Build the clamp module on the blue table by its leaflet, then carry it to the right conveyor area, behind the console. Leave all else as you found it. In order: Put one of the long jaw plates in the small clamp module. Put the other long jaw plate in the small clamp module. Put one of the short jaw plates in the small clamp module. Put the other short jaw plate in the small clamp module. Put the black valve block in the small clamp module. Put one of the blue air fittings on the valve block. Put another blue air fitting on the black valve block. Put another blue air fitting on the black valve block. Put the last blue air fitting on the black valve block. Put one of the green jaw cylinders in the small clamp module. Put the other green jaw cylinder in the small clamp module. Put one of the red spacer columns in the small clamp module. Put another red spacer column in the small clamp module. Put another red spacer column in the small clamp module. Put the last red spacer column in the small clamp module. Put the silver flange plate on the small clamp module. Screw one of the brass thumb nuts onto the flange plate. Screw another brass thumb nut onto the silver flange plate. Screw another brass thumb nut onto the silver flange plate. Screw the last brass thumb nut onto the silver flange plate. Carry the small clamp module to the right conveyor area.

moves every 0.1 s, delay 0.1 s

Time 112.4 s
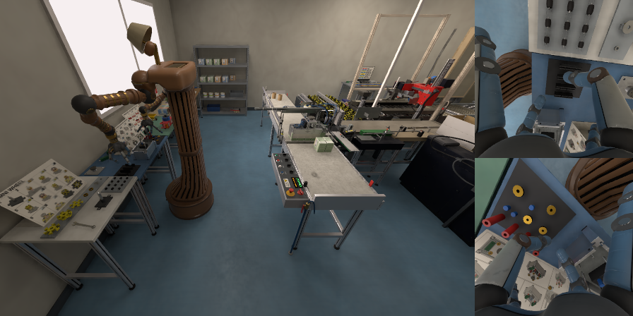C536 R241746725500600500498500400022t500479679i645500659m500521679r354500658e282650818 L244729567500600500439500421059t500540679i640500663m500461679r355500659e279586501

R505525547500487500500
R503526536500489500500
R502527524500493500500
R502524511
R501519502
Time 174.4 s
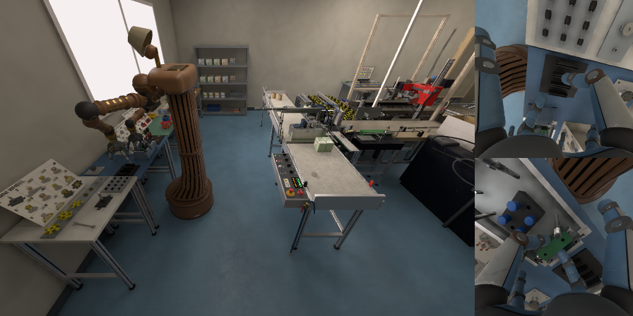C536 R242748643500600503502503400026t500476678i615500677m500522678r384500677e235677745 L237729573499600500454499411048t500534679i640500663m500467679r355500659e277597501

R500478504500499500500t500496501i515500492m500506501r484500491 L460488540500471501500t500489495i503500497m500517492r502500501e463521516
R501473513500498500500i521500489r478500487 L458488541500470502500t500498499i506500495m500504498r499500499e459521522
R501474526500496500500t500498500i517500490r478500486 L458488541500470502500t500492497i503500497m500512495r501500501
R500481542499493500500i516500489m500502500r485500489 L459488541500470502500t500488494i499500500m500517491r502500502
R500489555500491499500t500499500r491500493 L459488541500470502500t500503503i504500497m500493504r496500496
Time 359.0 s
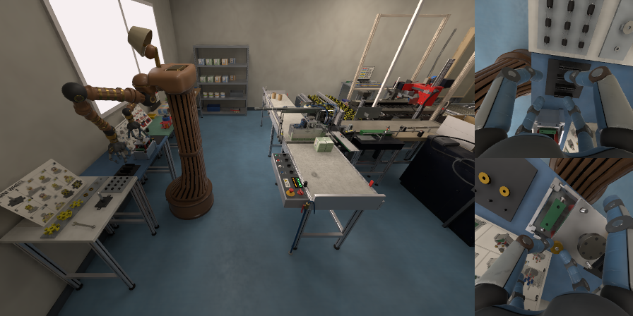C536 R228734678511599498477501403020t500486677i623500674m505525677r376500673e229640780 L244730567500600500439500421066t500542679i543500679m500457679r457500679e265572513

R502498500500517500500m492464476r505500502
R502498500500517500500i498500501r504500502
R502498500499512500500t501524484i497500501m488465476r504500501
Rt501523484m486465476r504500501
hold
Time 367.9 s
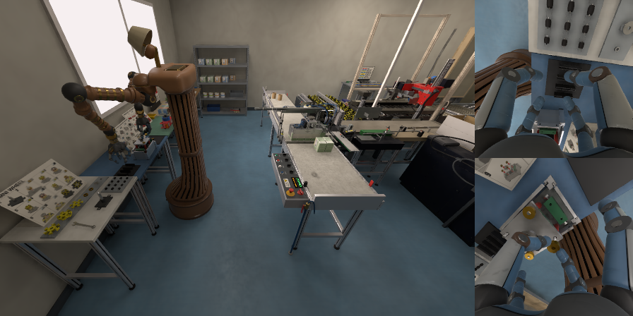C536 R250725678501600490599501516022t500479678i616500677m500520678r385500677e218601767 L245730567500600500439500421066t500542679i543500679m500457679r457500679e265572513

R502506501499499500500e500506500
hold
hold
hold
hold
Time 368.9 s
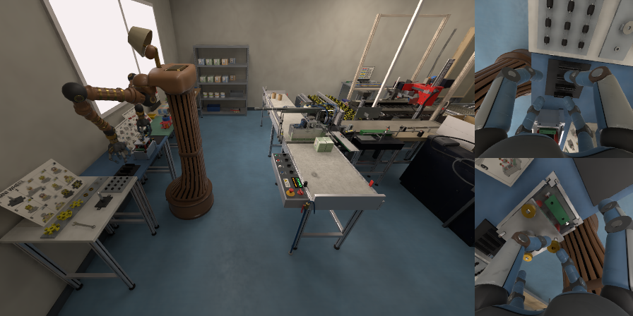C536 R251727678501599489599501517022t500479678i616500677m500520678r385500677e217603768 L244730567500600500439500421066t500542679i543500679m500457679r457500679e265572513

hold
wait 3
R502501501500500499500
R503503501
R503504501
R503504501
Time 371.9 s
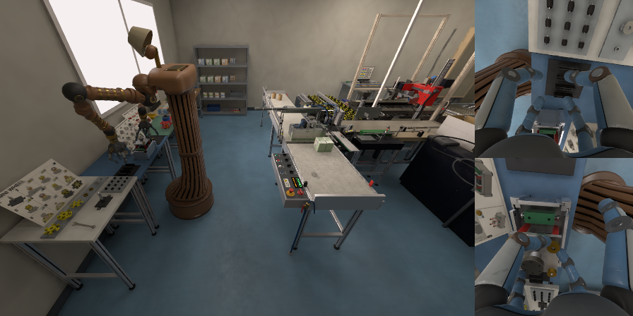C536 R252733677493599491576500435022t500479678i616500677m501521679r385500677e226634778 L244730567500600500439500421066t500542679i543500679m500457679r457500679e265572513

R491500487t500498499m500501499
R501500490m499502499
R515499496t500498500i511500494m499504500r489500494
R520499506t500498501i517500491r480500489
R519500516t500502500i516500491r481500490
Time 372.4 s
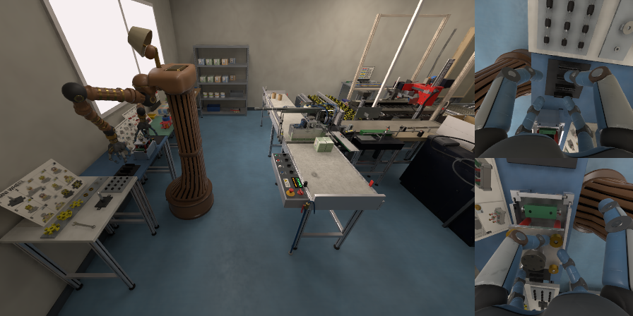C536 R252732673492599491576500435034t500470680i621500674m500524678r379500674e224636774 L244730567500600500439500421066t500542679i543500679m500457679r457500679e265572513

R513500522t500508498i511500493r490500494
R502500521t500510496r497500498e508487518
R490500514i504500497r499500499
R481500506t500500499i506500495r494500495
R481500495t500498501i508500494r492500494
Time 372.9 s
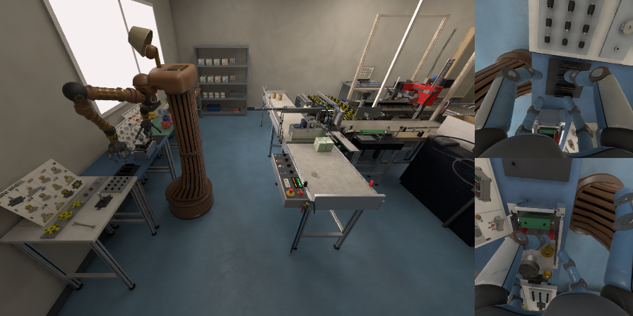C536 R253733682493599491576500435029t500477677i636500665m500525678r364500666e228630782 L245729567500600500439500421066t500542679i543500679m500457679r457500679e265572513

R485500486m499499500r493500494
R492500481i504500497m495496499
R500500481m494492498r499500499
R512500488m494492497r495500496
R520500496i501500499m497498499r495500496
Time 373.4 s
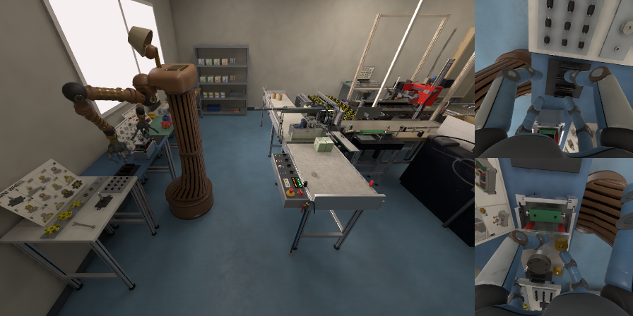C536 R249733674493599491576499435032t500475679i644500659m502526679r359500662e224633774 L244730567500600500439500421066t500542679i543500679m500457679r457500679e265572513

R521499507500500501500i502500499m499500500r496500497
R519499516
R512500521
R502500520t500509496m500501500
R490500514t500505498
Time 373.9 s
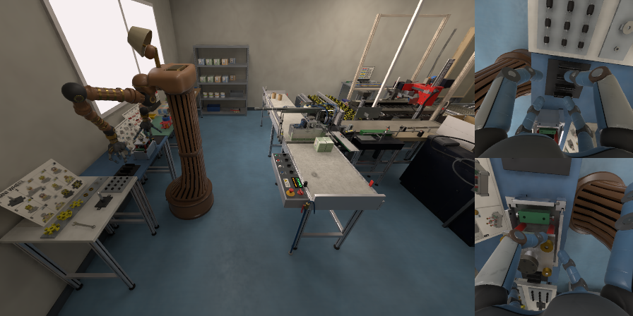C536 R256733680492599491576500435032t500473679i646500658m500525679r355500658e227633780 L244730567500600500439500421066t500542679i543500679m500457679r457500679e265572513

R481500506t500501500
R481500495t500499501
R485500486t500498501m499499500
R492500481m495496499
R500500481m491491498
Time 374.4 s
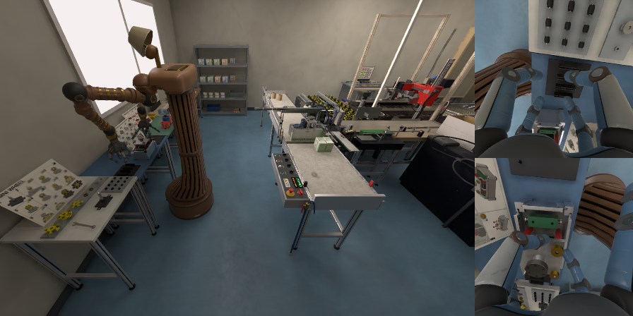C536 R249733678493599491576500435039t500475679i646500658m506533681r354500658e225631777 L245730567500600500439500421066t500542679i543500679m500457679r457500679e265572513

R512500487m494492497
R520500496m498498499
R521499507m501501500
R519500516
R512500521t500507497
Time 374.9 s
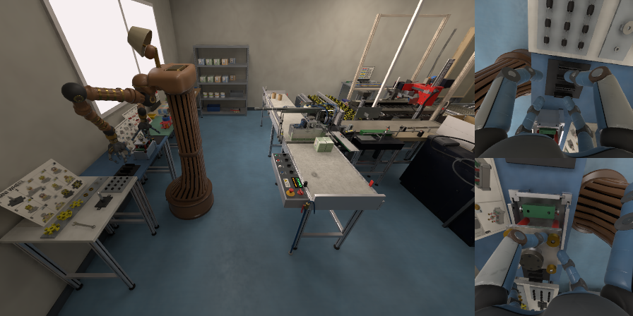C536 R254733675492599492576501435038t500467682i646500658m499525678r354500658e225635775 L244730567500600500439500421066t500542679i543500679m500457679r457500679e265572513

R501500520t500510496
R489500514t500505498
R482500506t500501500
R482500495t500498501e495489496
R485500486
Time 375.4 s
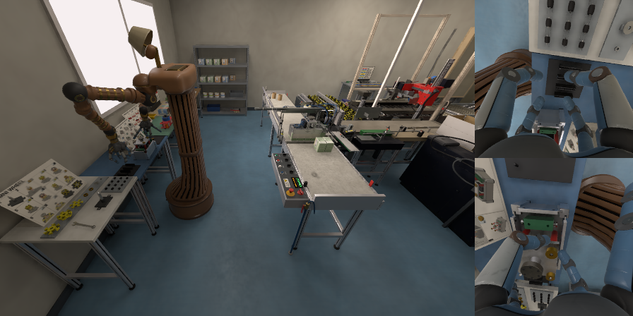C536 R251733682493599491576500435033t500476678i646500658m504528679r354500658e226629781 L245730567500600500439500421066t500542679i543500679m500457679r457500679e265572513

R491500481m495496499
R500500481m491492498
R512500488m494492498
R521500496m498498499
R521499507m501500500
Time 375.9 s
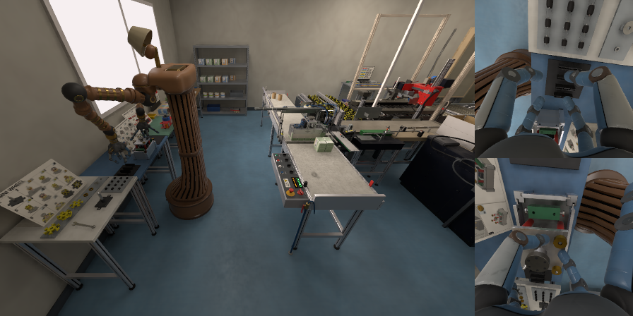C536 R251733673493599492576500435031t500474679i646500658m498524679r354500658e223634772 L244730567500600500439500421066t500542679i543500679m500457679r457500679e265572513

R518499516t500502499
R512500521t500508497m501501500
R502500520t500510496
R489500514t500505498m500501500
R481500506t500499500
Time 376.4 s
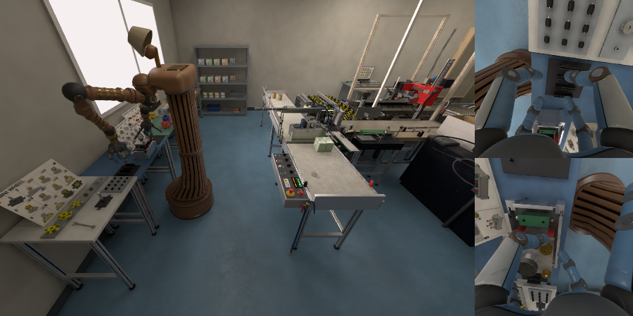C536 R255733681492599491576500435030t500476678i646500658m500525679r354500658e227631781 L245729567500600500439500421066t500542679i543500679m500457679r457500679e265572513

R481500495t500498501
R485500486
R492500481m495496499
R500501481m491491498
R512500488m495492498
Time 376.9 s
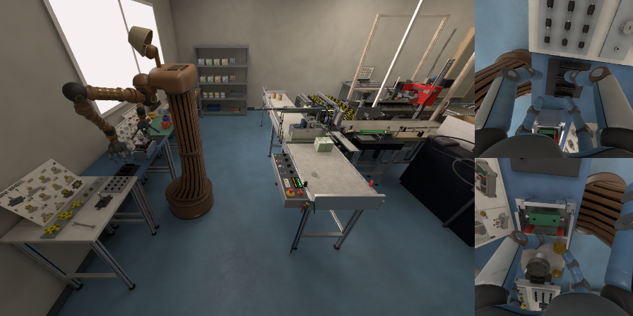C536 R248733676493599492576500435035t500474679i646500658m502528680r354500658e223631774 L245730567500600500439500421066t500542679i543500679m500457679r457500679e265572513

R520499496m498498499
R521499507m501501500
R519500516
R512500521t500507497
R503500520t500509496e507488519
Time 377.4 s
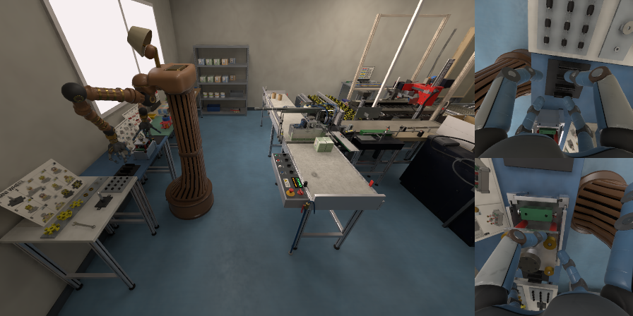C536 R256733677492599492576500435037t500469681i646500658m500525679r354500658e225633777 L244730567500600500439500421066t500542679i543500679m500457679r457500679e265572513

R499499512
R499500504t500501500
Rt500499501
hold
hold
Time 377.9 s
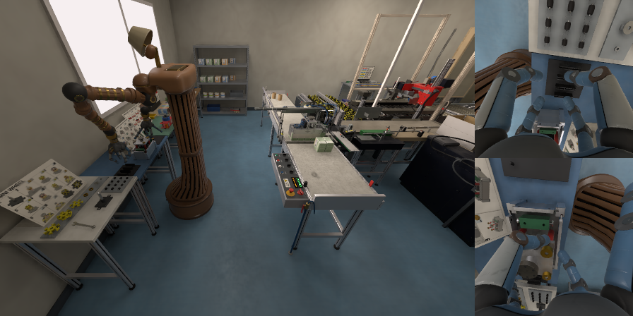C536 R255733681493599491576500435031t500475679i646500658m500525679r354500658e226631780 L244730567500600500439500421066t500542679i543500679m500457679r457500679e265572513

hold
hold
hold
R491499502
R482499502
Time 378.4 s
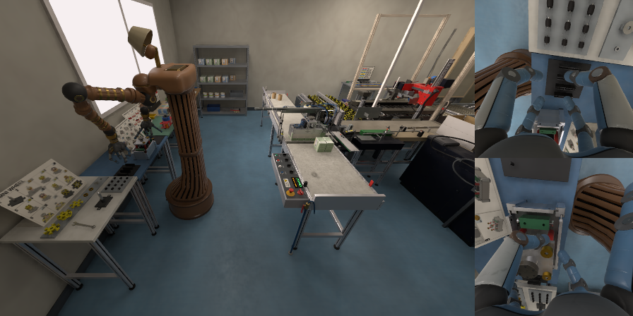C536 R254733682492599492576500435031t500475679i646500658m500525679r354500658e226630780 L245730567500600500439500421066t500542679i543500679m500457679r457500679e265572513

R482500495
R485500487
R492500482m495495499
R500501481m490491497
R511500487m494492497
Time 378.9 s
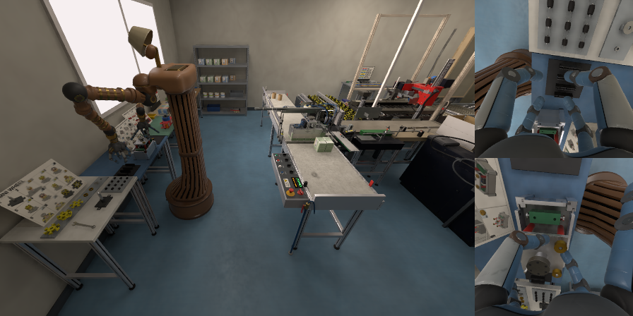C536 R248733674493599492576500435032t500475679i646500658m501527679r354500658e223630774 L244730567500600500439500421066t500542679i543500679m500457679r457500679e265572513

R520500496m498498499
R522500507m501501500
R519499516
R512500521t500507497
R501500521t500510496
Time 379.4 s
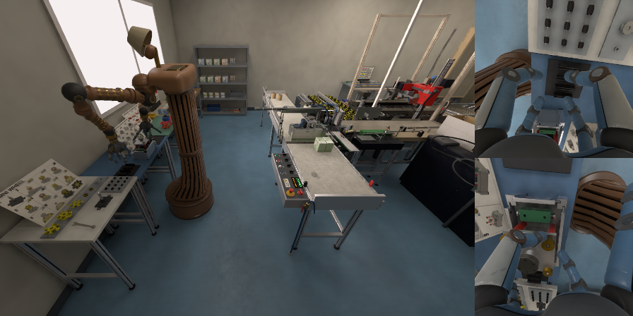C536 R256733678492599491576500435034t500471680i646500658m500525678r354500658e225633776 L244730567500600500439500421066t500542679i543500679m500457679r457500679e265572513

R489499514t500505498
R482500505t500501500
R482500495t500498501
R484500487m499499500
R491500481m495496499
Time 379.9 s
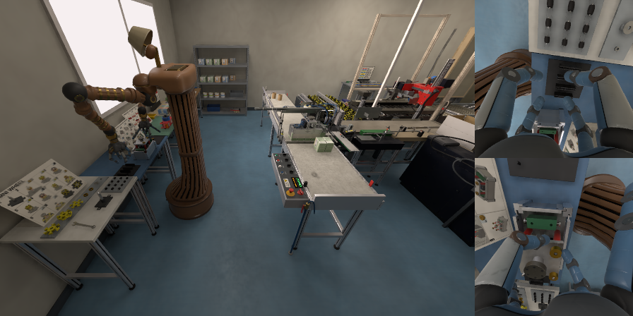C536 R249733679493599491576500435039t500475679i646500658m508533681r354500658e225628778 L245730567500600500439500421066t500542679i543500679m500457679r457500679e265572513

R501501481m494491498
R512500487m495492498
R520500496m498498500e497508490
R522499507
R518499516t500502499m501501500
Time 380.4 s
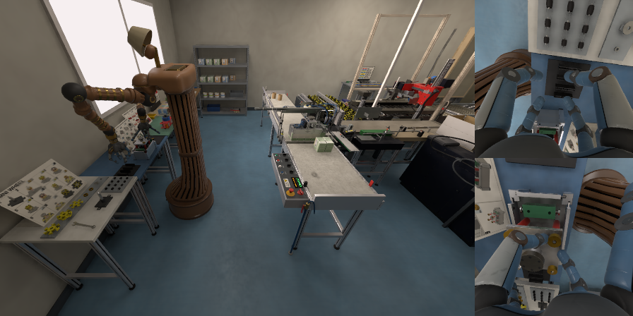C536 R253733674492599492576501435037t500468682i646500658m499525679r354500658e222632772 L244730567500600500439500421066t500542679i543500679m500457679r457500679e265572513

R512500521t500508497
R501500520t500510496
R489500514
R482500506t500500499
R482500495t500498501
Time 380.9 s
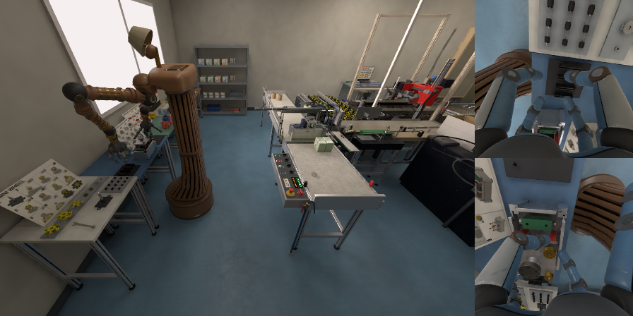C536 R252733682493599491576500435030t500476678i646500658m502527679r354500658e226628780 L245729567500600500439500421066t500542679i543500679m500457679r457500679e265572513

R484500486
R492500481m495496499
R501501481m493492497
R512500487m493492497
R519499496m497498499
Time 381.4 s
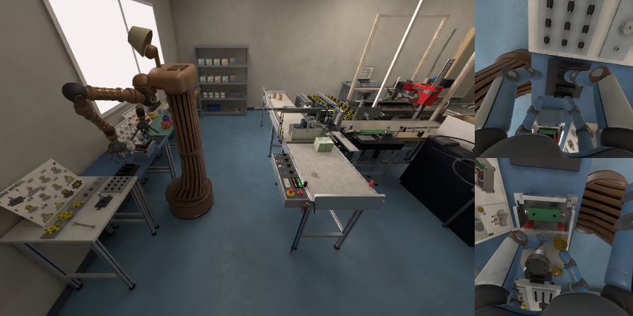C536 R250734673493599492576500435031t500474679i646500658m501525678r354500658e222631772 L244730567500600500439500421066t500542679i543500679m500457679r457500679e265572513

R521499507m499500500
R519499516
R512500521t500507497
R501500520t500509496
R490500514
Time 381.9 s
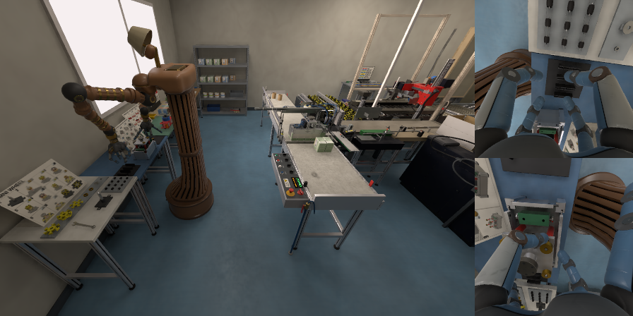C536 R255733681492599491576500435031t500474679i646500658m500525678r354500658e225631778 L245729567500600500439500421066t500542679i543500679m500457679r457500679e265572513

R482500506t500501500
R481500495t500499501e495488497
R484500486m499499500
R492500481m495496499
R500501481m491491498
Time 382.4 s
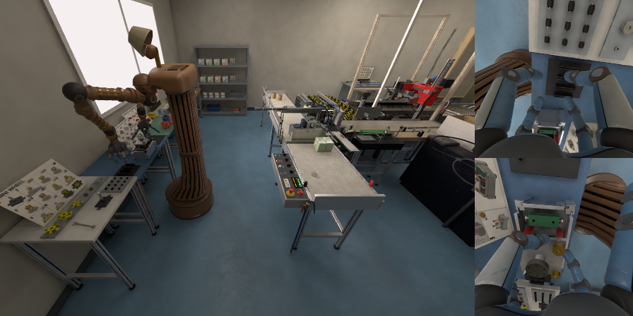C536 R248733677493599492576500435036t500475679i646500658m503531681r354500658e223627775 L245730567500600500439500421066t500542679i543500679m500457679r457500679e265572513

R512500488m495492497
R520499497m498498499
R521499507m501501500
R519500516
R512501521t500507497
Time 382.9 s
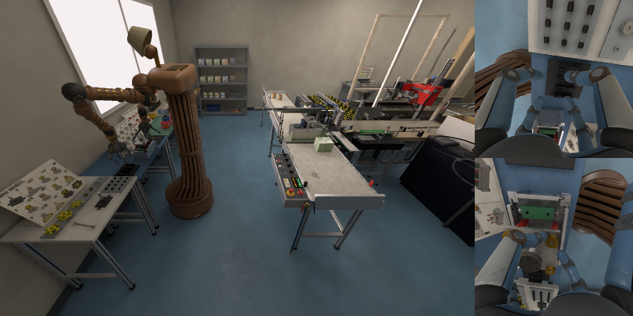C536 R255734676492599492576501435038t500468682i646500658m500525679r354500658e223632773 L244730567500600500439500421066t500542679i543500679m500457679r457500679e265572513

R502500520t500509496
R490499514
R482499505t500501500
R481500495t500498501
R484500486
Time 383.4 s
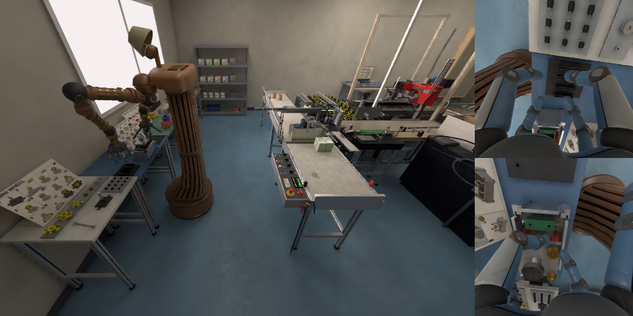C536 R250733681493599491576500435034t500475678i646500658m507529680r354500658e225627779 L245730567500600500439500421066t500542679i543500679m500457679r457500679e265572513

R492501481m495496499
R499501482m493491497
R503500489m493492497
Rm497498499
Rm499501501
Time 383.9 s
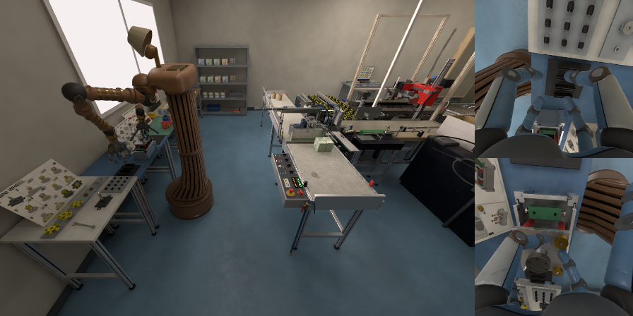C536 R248734673493599492576500435030t500474679i646500658m499524678r354500658e222629772 L244730567500600500439500421066t500542679i543500679m500457679r457500679e265572513

hold
hold
hold
R510500499
R520499500e498505493
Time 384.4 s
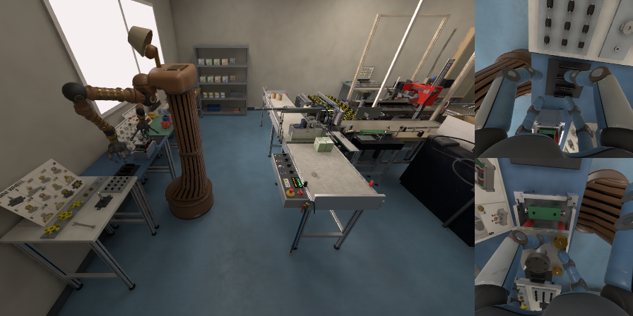C536 R250734673493599492576500435032t500474679i646500658m499526679r354500658e222630771 L244730567500600500439500421066t500542679i543500679m500457679r457500679e265572513

R521499507
R518500515t500503499
R512500521t500508497
R502500521t500510496
R490500514
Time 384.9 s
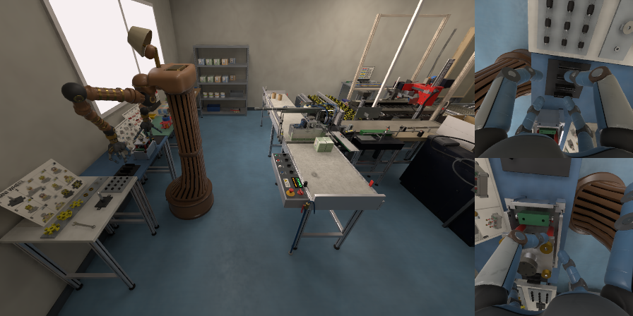C536 R256734681492599491576500435031t500475679i646500658m499526679r354500658e224629777 L245729567500600500439500421066t500542679i543500679m500457679r457500679e265572513

R482500505t500501500
R481500495t500498501
R484499486
R492500481m495496498
R501501481m494491496
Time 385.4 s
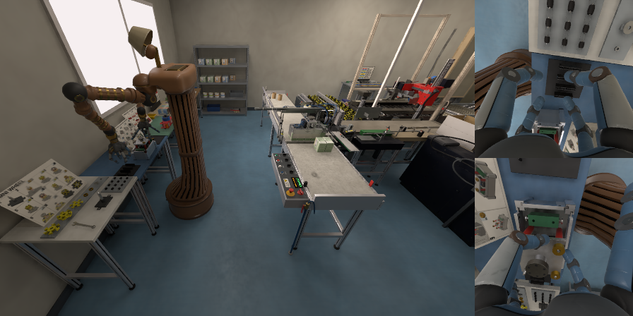C536 R248733676493599491576500435036t500474679i646500658m503530681r354500658e222627774 L245730567500600500439500421066t500542679i543500679m500457679r457500679e265572513

R512500488m496493497
R520499496m498499500
R521499507m499501501
R519500516
R513500521t500508497
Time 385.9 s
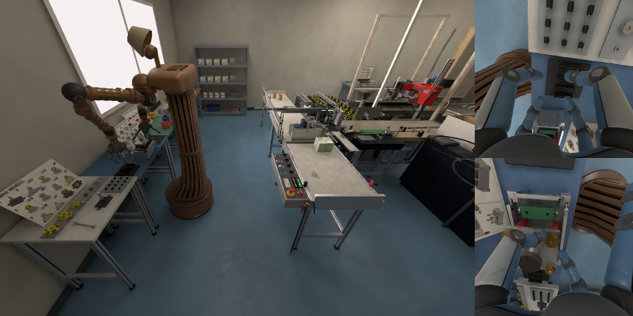C536 R255734676492599492576501435039t500467682i646500658m500525679r354500658e222631772 L244730567500600500439500421066t500542679i543500679m500457679r457500679e265572513

R502500520t500510496
R489500514
R481500506t500501500
R482500495t500498501
R485500486e491494486
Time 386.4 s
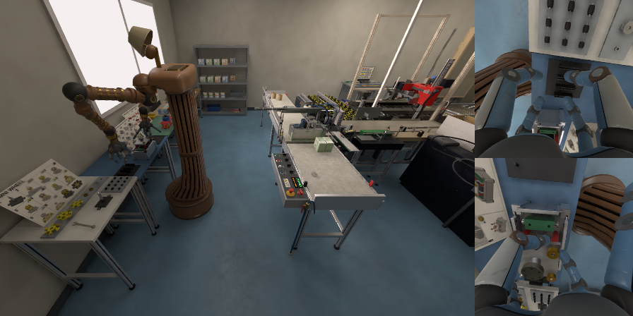C536 R250734681493599491576500435034t500476678i646500658m506529680r354500658e224626778 L245730567500600500439500421066t500542679i543500679m500457679r457500679e265572513

R492500482m495496499e490501480
R500500481m494492497
R512500487m495493497
R520499496m498498499
R522499507m500501500
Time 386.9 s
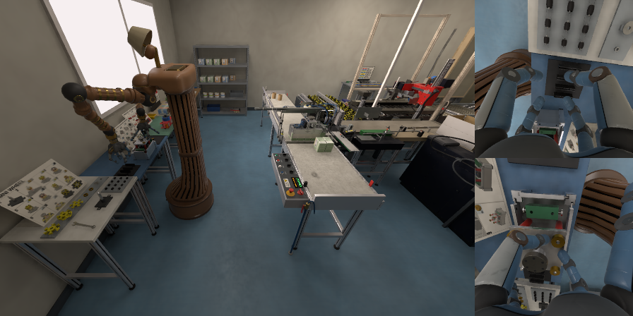C536 R252734673492599492576500435033t500472680i646500658m499525678r354500658e221630770 L244730567500600500439500421066t500542679i543500679m500457679r457500679e265572513

R519500516
R512500521t500508497
R502500521t500510496
R490500514t500506498
R482500505t500501500
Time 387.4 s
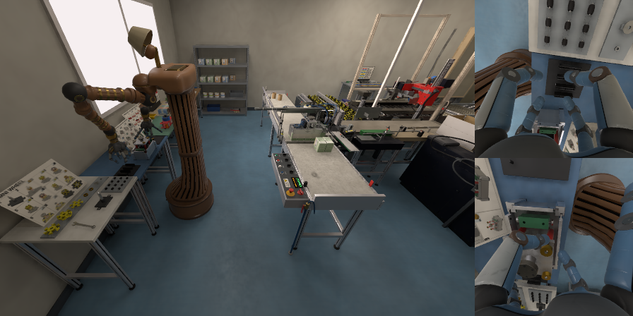C536 R254734682492599491576500435030t500476678i646500658m500526678r354500658e224627778 L245729567500600500439500421066t500542679i543500679m500457679r457500679e265572513

R481500495t500498501
R484500487
R492500482m495496499
R501500481m494491498
R512500487m495492498
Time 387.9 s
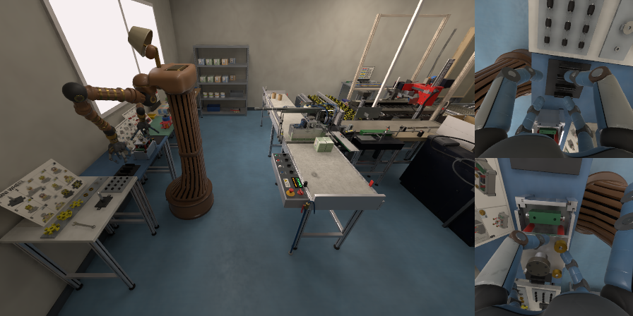C536 R249734674493599492576500435033t500474679i646500658m502527679r354500658e221627772 L244730567500600500439500421066t500542679i543500679m500457679r457500679e265572513

R520500496m498498500e497508489
R521499507m499501500
R519499516
R513500521t500508497
R502500521t500510496
